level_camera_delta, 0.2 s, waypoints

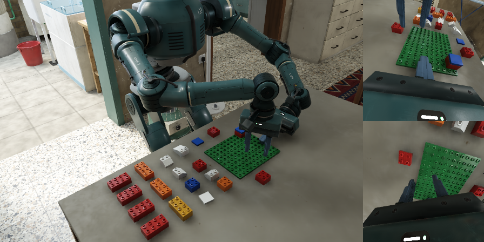R 202 566 670, -1 100 -3, -91 0 42, 44. L 250 605 766, -72 40 -57, -62 1 79, 0. Base. Camera 626, -2 56 83, 100 4 0

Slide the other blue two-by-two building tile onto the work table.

R495500544501465501499 L500511500502500499500 B499500500
